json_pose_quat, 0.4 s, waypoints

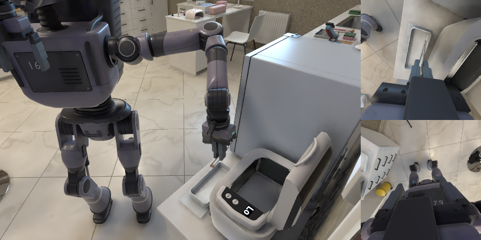R 279 14 463, 0 0 -100, 0 -100 0, 94. L 330 562 156, 7 10 -99, 61 79 12, 10. Camera 838 449 690, -80 -2 -60, -1 100 -3
{"right": {"position": [0.279, 0.014, 0.463], "rotation": [0.000, 1.000, 0.000, 0.000], "gripper": 0.094}, "left": {"position": [0.330, 0.562, 0.156], "rotation": [0.019, 0.322, 0.945, 0.059], "gripper": 0.010}}

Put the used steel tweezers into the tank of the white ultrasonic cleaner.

{"left": {"position": [0.383, 0.619, 0.183], "rotation": [0.006, 0.355, 0.934, 0.035], "gripper": 0.007}}
